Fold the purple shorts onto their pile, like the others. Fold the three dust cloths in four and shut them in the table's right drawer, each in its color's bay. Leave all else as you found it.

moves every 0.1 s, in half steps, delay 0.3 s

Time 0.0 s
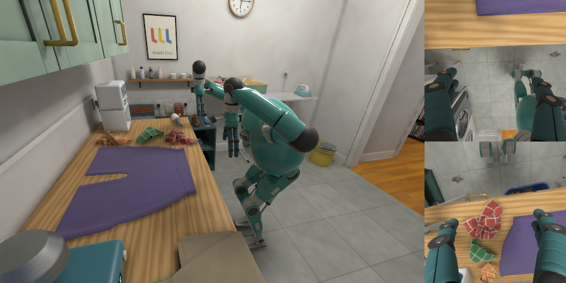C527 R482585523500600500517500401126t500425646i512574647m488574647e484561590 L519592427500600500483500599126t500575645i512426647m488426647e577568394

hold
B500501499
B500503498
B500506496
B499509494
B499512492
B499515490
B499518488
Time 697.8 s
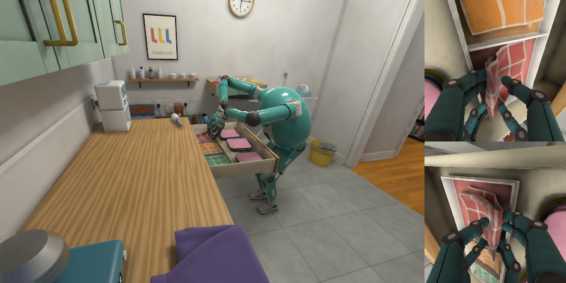C527 R500658616457586473581550531020t500481646i512518647m488518647e530569695 L502659597449586506414450487020t500519645i512483646m488482646e564599526

R507486503 L506486503i500501500
R511484504498500500500 L511484504
R514482503 L513482505
R514480503 L515480505
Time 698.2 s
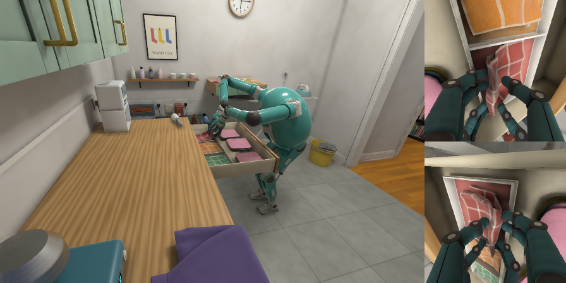C527 R501656616457586473581550531020t500481646i512518647m488518647e531567696 L503657597449586506414450487021t500519645i512481647m488482646e564598526

R509478504e508480501 L516476503
R504472503 L510474502
R496468499502500498500 L502470498
R490472498503500496500 L498468498500500498500
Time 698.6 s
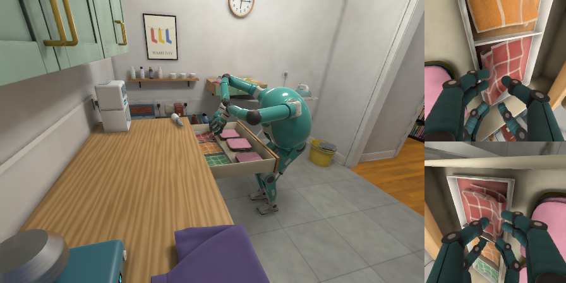C527 R504652617457586472581550530020t500481646i512518647m488518647e532566698 L506653598449586506414450487021t500519645i512482647m488482646e564596525

R486478497 L494470497
R484488497 L491482494500500498500
R481494494500500498500 L487492493500500498500
R477498492 L481496490500500498500
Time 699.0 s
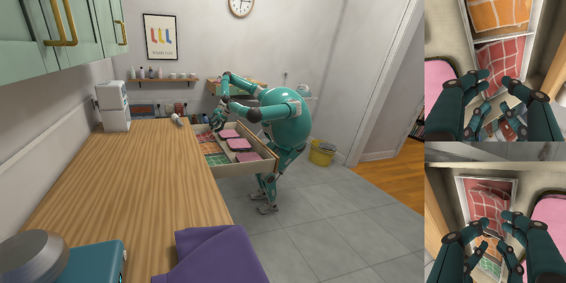C527 R502645617458587473582549531020t500481646i512518647m488518647e534561698 L506645597450586506414451487021t500519645i512482647m488482646e564591525

R475500491 L480498490500500498500e500492500
R475500491 L476498489
R477500492 L476500489
R479500492500500498500 L480500490500500498500
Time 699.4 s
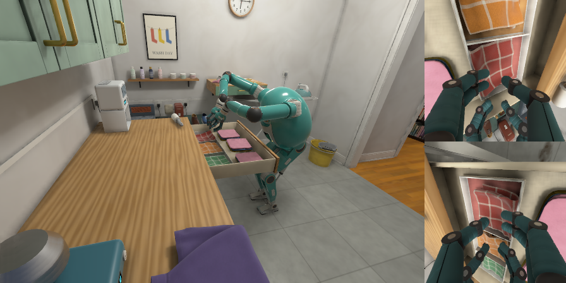C527 R498644615459587473582548531020t500481646i512518647m488518647e534561697 L503644596451587506413452487021t500519645i512482647m488482646e564591525

R481498492 L481500490
R485498493 L485500493
R489500496e500496492 L491500496
L494500499
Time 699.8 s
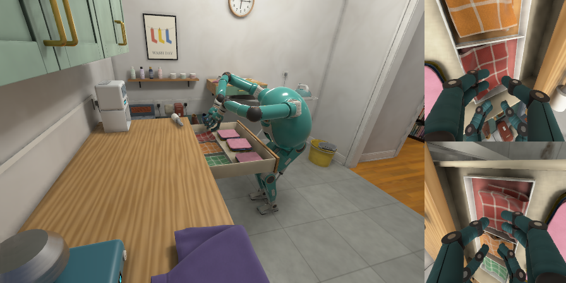C527 R493644613460588473583547531020t500481646i512518647m488518647e533562695 L498644593452587506413453487021t500519645i512482647m488482646e564590525

L498500500
hold
hold
R494504497 L494504499
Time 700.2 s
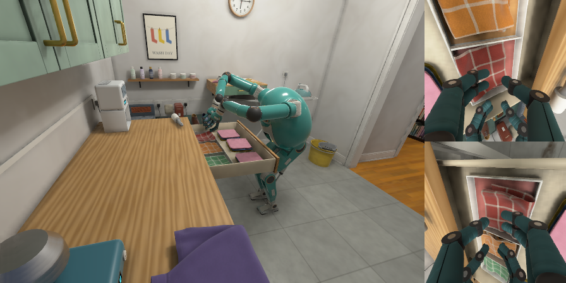C527 R491644613460588473582547531020t500481646i512518647m488518647e532561693 L496644593452587507413453487021t500519645i512482647m488482646e564590525

R489508496 L489508496
R485512493 L485514495
R483514493 L483516495
R481520492 L481518494
R479522492 L479520494
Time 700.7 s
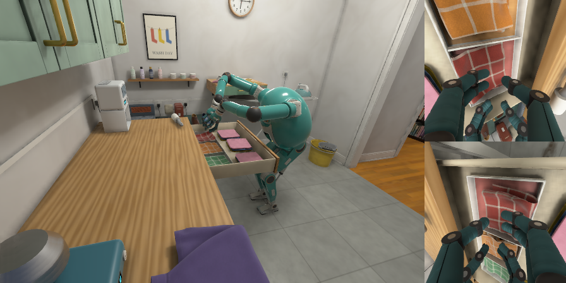C527 R489645612460588473583547531020t500481646i512518647m488518647e532562693 L495645592452587507413453486021t500519645i512482647m488482646e564591526

R481524492 L481524494
R485526495 L483526495
R488528498 L487528495
R490530498 L489528496500500500500
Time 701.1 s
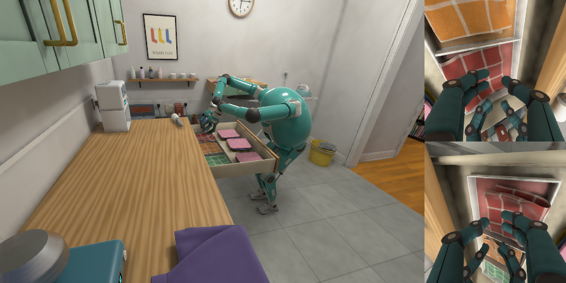C527 R485650610460588473583547531020t500481646i512518647m488518647e530565690 L490650591452587506413453486021t500519645i512482647m488482646e563593527

R492530499 L490530498
R492528499e494514487 L494532499
R494528499e496510489 L496528499
R496524497 L498524500
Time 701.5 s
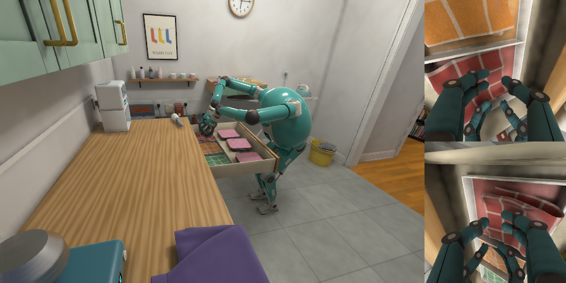C527 R483656610460588473583547531020t500481646i512518647m488518647e528569687 L487656590452587507413453487021t500519645i512482647m488482646e563597528

R498520500 L498520500
R500516502 L500518500
R500510500 L500508500
L500502500
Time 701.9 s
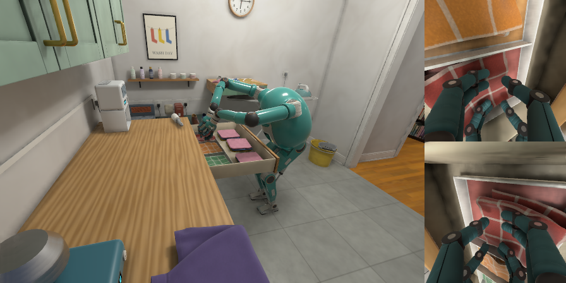C527 R481662609460588473582547531020t500481646i512518647m488518647e527572685 L486662590452587507413453487021t500519645i512482647m488482646e563600529

R500500500
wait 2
Li500499500
L500502500
R500502500i500501499
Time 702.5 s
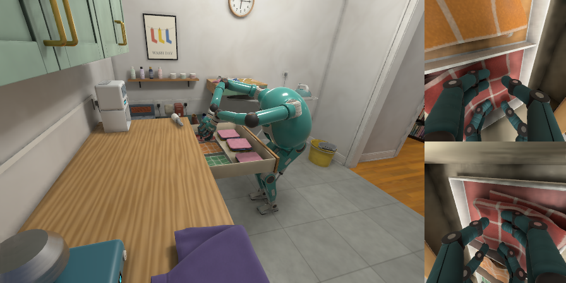C527 R481663609460588473582547531020t500481646i512518647m488518647e527574685 L486663590452587507413453487020t500519645i512483646m488482646e563602530

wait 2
R500502500
R498502500 L498502500
R496502499i500501501 L494502499i500498501
R494502499 L492502499
R492504499 L492500499
R490504498 L492502499i500498501
R490502500i500501501 L490502500i500498501
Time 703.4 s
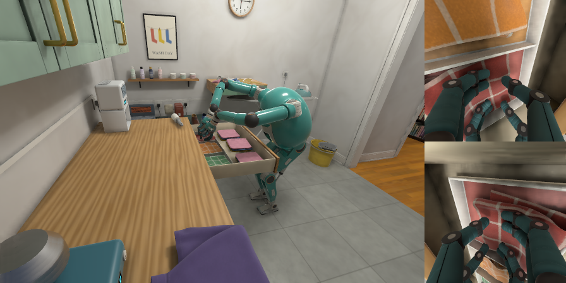C527 R481664609460588473582547531020t500481646i512518646m488518647e527574685 L486664590452588506413453487020t500519645i512483646m488482646e563602530

R490502500 L490502500
R492502499 L492502499
R492502499i500501501 L492502499
R490502500 L490502498
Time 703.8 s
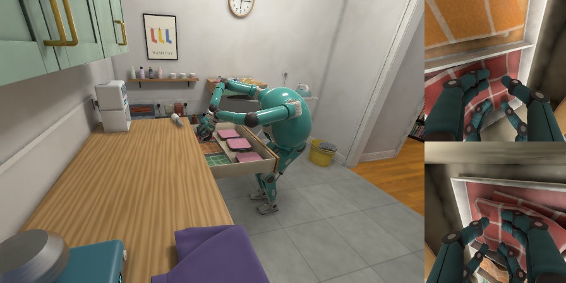C527 R479664609460588473583547531020t500481646i512518646m488518647e527575684 L484663590452588507413453487020t500519645i512482647m488482646e562602531

R490502500 L490502498
R490502498 L490502498
R490502498 L492502499
R490502498i500502501 L492502499
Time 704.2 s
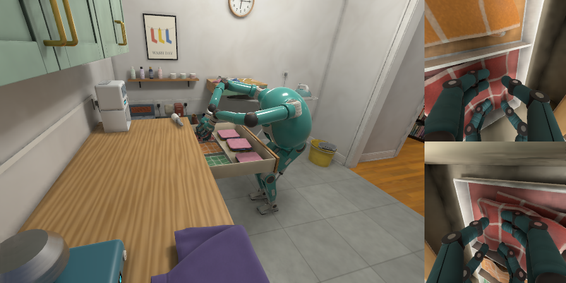C527 R478664609460588473583547531020t500481646i512518647m488518647e527575684 L483663589452588507413453487021t500519645i512482647m488482646e562602532

R492502499 L490502498
R492502499 L490502498
R492502500 L492502499
hold
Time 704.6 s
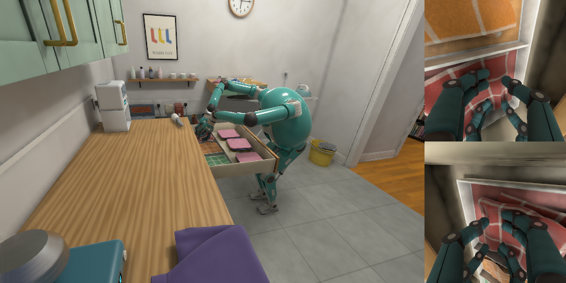C527 R476664609460588474583547531020t500481646i512518647m488518647e526576683 L481663589452588506413453487021t500519645i512482647m488482646e561602533

Li500499500
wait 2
R498496500 L500494500
R498488500 L500486500
R500482500i500501500 L500480500
